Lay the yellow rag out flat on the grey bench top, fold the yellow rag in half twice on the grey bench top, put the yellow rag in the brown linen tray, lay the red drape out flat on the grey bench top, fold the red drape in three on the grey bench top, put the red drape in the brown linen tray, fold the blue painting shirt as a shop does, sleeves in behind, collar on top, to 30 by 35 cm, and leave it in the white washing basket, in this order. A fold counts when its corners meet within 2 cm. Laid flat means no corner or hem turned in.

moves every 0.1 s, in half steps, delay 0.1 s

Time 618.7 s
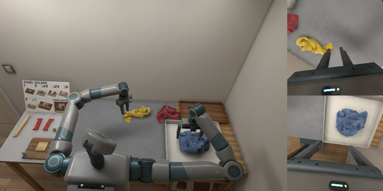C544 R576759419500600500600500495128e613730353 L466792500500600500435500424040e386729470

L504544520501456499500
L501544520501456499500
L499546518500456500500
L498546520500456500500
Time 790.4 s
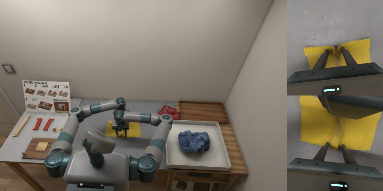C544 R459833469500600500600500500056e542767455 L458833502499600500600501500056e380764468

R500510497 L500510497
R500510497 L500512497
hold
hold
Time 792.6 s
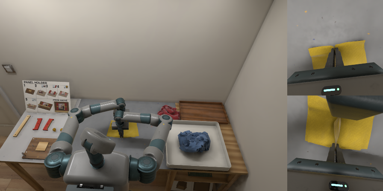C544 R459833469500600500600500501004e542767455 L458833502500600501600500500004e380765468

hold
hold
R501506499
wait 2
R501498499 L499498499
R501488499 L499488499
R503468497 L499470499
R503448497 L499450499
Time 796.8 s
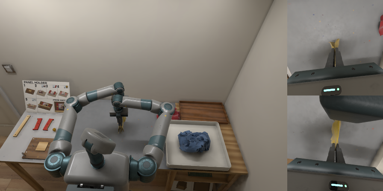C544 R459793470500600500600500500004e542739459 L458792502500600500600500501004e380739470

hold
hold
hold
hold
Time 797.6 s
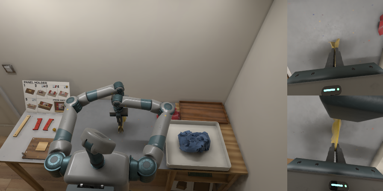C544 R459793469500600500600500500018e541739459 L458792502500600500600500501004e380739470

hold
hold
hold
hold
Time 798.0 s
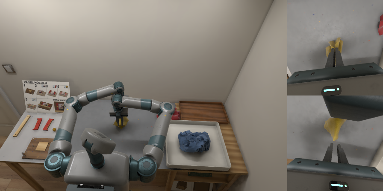C544 R459793469501600500600499500018e541739459 L458792502500600500600500501004e380739470

hold
hold
hold
hold
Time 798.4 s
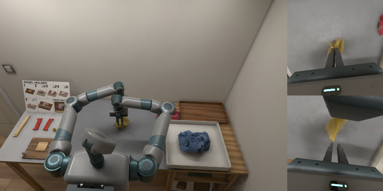C544 R459793469501600500600499500018e541739459 L458792502500600500600500501004e380739470

hold
hold
hold
hold
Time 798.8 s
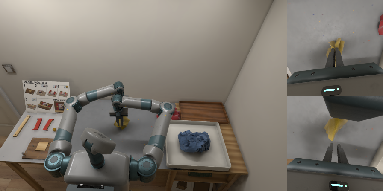C544 R459793469501600500600499500018e541739459 L458792502500600500600500501004e380739470

hold
hold
hold
hold
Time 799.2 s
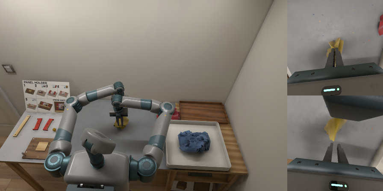C544 R459793469501600500600499500018e541739459 L458792502500600500600500501004e380739470

hold
hold
hold
hold
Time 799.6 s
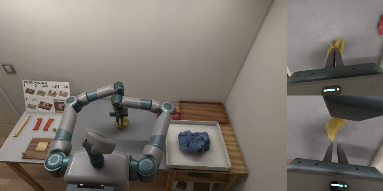C544 R459793469501600500600499500018e541739459 L458792502500600500600500501004e380739470

hold
hold
hold
hold
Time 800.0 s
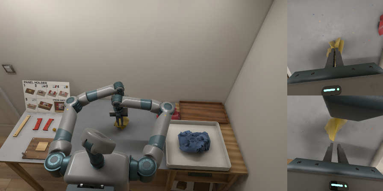C544 R459793469501600500600499500018e541739459 L458792502500600500600500501004e380739470

hold
hold
hold
hold
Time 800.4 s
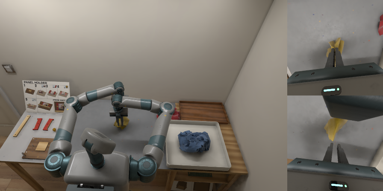C544 R459793469501600500600499500018e541739459 L458792502500600500600500501004e380739470

hold
R500500497500500500526
R500504494506500500500
R498512490513498501500
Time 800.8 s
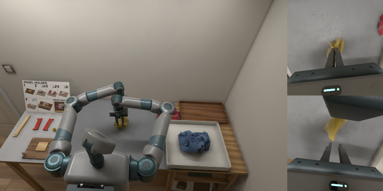C544 R459793469501600500600499500043e541739459 L458792502500600500600500501004e380739470

R498526485523498499500
R499538480531500499500
R501546482534500498500
R499550486535500500500
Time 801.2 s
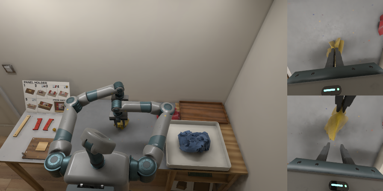C544 R459798467501599513600499501044e542740458 L458792502500600500600500501004e380739470

R498550493533500500500
R497552497530500503500
R499552499527500503500
R500554500526498502500
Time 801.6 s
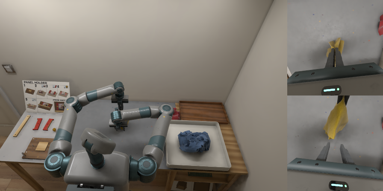C544 R459808467501595532600499500044e541746459 L458792502500600500600500501004e380739470

R502552507524498503500
R502548515523498502500
R501530531517500502500
R501510541513500501500
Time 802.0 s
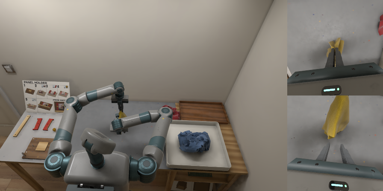C544 R459816469500590544600500501044e541753458 L458792502500600500600500501004e380739470

R499494543
R499488531
R499490518
hold
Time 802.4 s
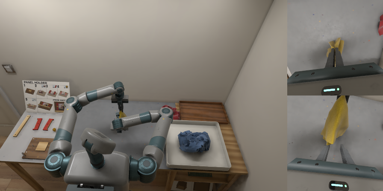C544 R459815475500588547600500501044e542752458 L458792502500600500600500501004e380739470

hold
R499498499
hold
hold
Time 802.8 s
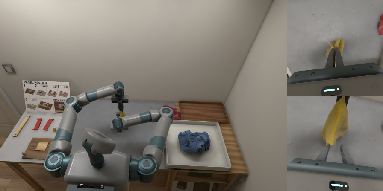C544 R459815475499588547600500501044e542752458 L458792502500600500600500501004e380739470

hold
R497498497500500500532
R494498495
R487500494
R483500492
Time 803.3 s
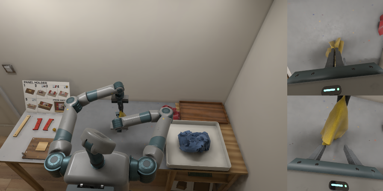C544 R458815475499588547600500501076e542752458 L458792502500600500600500501004e380739470

R481498497
R486494501
R492492503
R496492504
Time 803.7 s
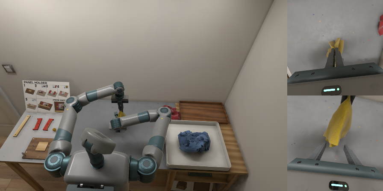C544 R456814475499588547600500501076e539751459 L458792502500600500600500501004e380739470

hold
R499496501
hold
hold
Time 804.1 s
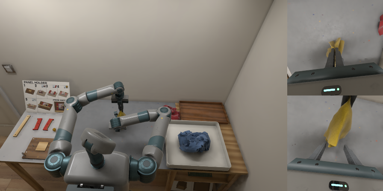C544 R456814476499588547600500501076e539751459 L458792502500600500600500501004e380739470

hold
hold
hold
hold
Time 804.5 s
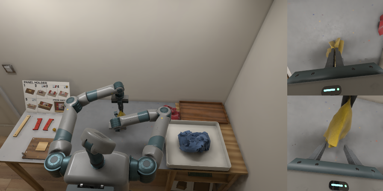C544 R456814476499588547600500501076e539751459 L458792502500600500600500501004e380739470

hold
hold
hold
hold
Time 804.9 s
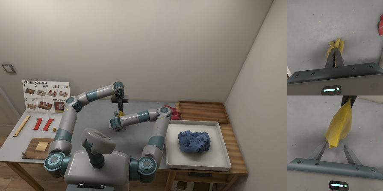C544 R456814476499588547600500501076e539751459 L458792502500600500600500501004e380739470

hold
hold
R500496500501502499500
R502494504
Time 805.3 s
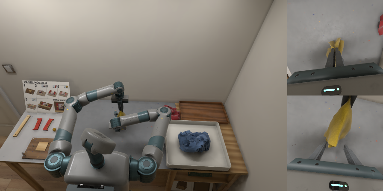C544 R456814476499588547600500501076e539751459 L458792502500600500600500501004e380739470

R500492508
R501490514
R501488517
R501488520
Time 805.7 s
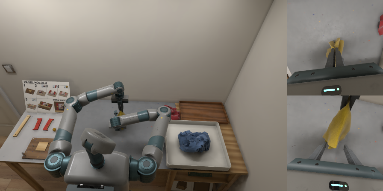C544 R456813478500588547600499500076e539750459 L458792502500600500600500501004e380739470

R499488518
R498490511
R497492506
hold
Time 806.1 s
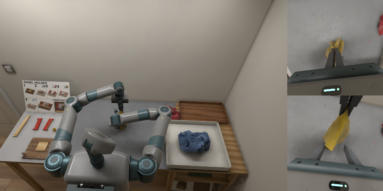C544 R456811480500588547600499500076e539749459 L458792502500600500600500501004e380739470

hold
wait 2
R499498499501500501460
R499498499501500501460
R500498497500500500460
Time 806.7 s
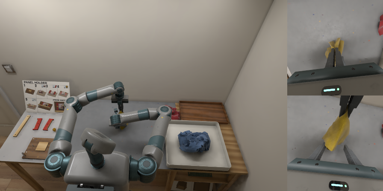C544 R456811481500588547600500500075e539749459 L458792502500600500600500501004e380739470

R501498499500500500460
R501498499500500500465
hold
hold
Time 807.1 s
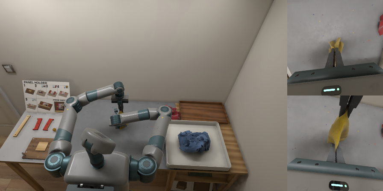C544 R456811481500588547600500500004e540749459 L458792502500600500600500501004e380739470

hold
hold
hold
hold
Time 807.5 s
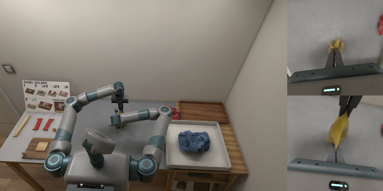C544 R456811481500588547600500500004e540749459 L458792502500600500600500501004e380739470

hold
hold
hold
R500492492497500500500
R501484487493500499500 L498498496
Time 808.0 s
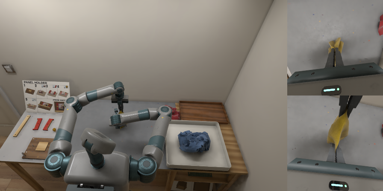C544 R456811481500588547600500500004e540749459 L458792502500600500600500501004e380739470

R502470477487500499500
R501462472479500500500 L498496496
R504454469473500500500 L498496496500500503500
R506452470467498500500
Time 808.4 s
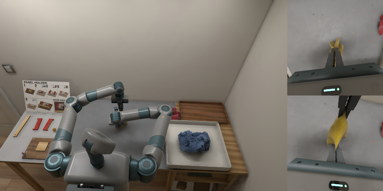C544 R456806477500592538600500500004e540745459 L458792501500600500600500501004e380739470

R507452471462498500500 L499498499499500501500
R507456474459500501500 L499500499
R505458480457500499500 L499500501497500500500
R505462486457500499500 L499502501496500499500
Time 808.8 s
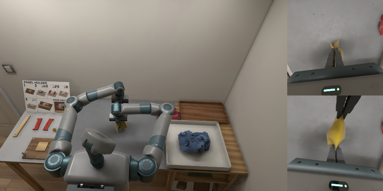C544 R458799473500598517600500500004e542740458 L458792501499600499600501501004e381739470

R502470489466500499500 L499500501494500500500
R502478491476500500500 L500500500
R500488494487500499500
L500500497
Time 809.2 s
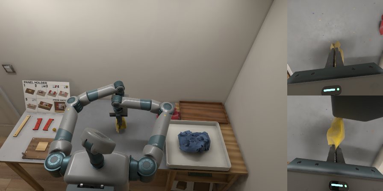C544 R458795472500600502600500500004e541739459 L458793502499600496600501501004e382739471

hold
hold
R500498497
hold
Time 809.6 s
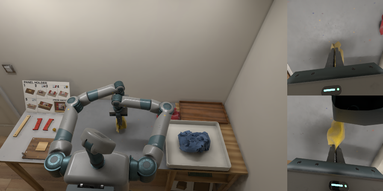C544 R458795472500600500600500500004e541739459 L458793502499600496600501501004e382739471

hold
hold
hold
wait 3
R499498499500500500540
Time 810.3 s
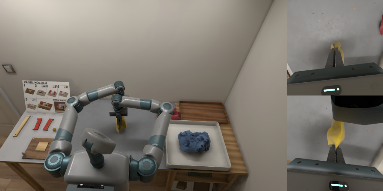C544 R458795472500600500600500500004e541739459 L458793502499600496600501501004e382739471

R499498499500500500540
R500498497500500500529
R500498497
hold
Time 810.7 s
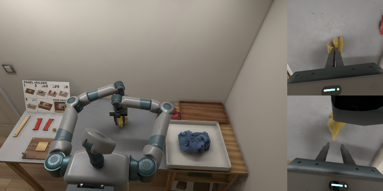C544 R458795472500600500600500500050e541739459 L458793502499600496600501501004e382739471

hold
hold
hold
hold
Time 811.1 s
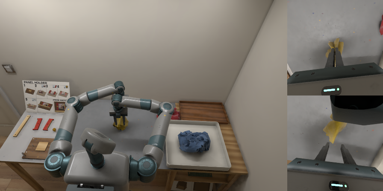C544 R458795472500600500600500500050e541739459 L458793502499600496600501501004e382739471

hold
hold
R498498496
R501496484504500504500
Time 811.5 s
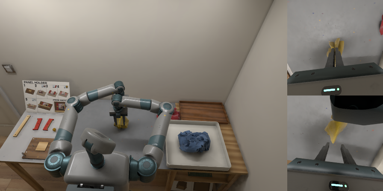C544 R458795472500600500600500500050e541739459 L458793502499600496600501501004e382739471

R506492470509500508500
R520478454512502514500
R537462442511508518500
R557446441508514518500
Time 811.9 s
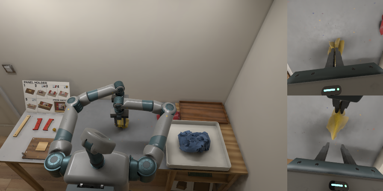C544 R460793467496600505600504500050e544739457 L458793502499600496600501501004e382739471

R571442446505520518500e605478447
R587454460501524514500
R599472471498526509500
R607488486494528503500
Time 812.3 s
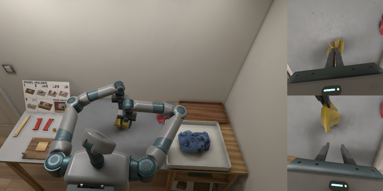C544 R474785459486599510598515487050e565736447 L458793502499600496600501501004e382740471

R610498495493526502500
R611504503491526498500
R609508505491526495500
R610510510491526492500e566506436
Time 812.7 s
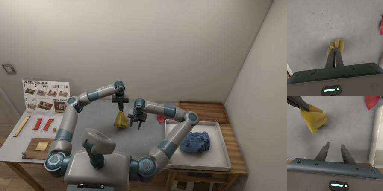C544 R492785459488599507595514472050e580738435 L458793502499600496600501501004e382739471

R611510514491524489500
R611512520490524488500
R604514522489522485500
R584516520491518486500
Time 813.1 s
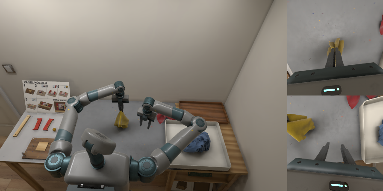C544 R508787461493600504592508460050e587738427 L458793502499600496600501501004e382740471

R560512517492512488500
R533508508
hold
hold
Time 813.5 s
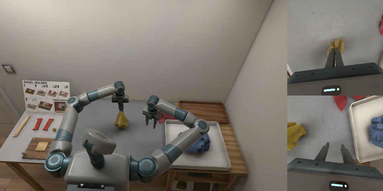C544 R518789464499600499589501454050e591739424 L458793502499600496600501501004e382740471

hold
R499498499
hold
hold
hold
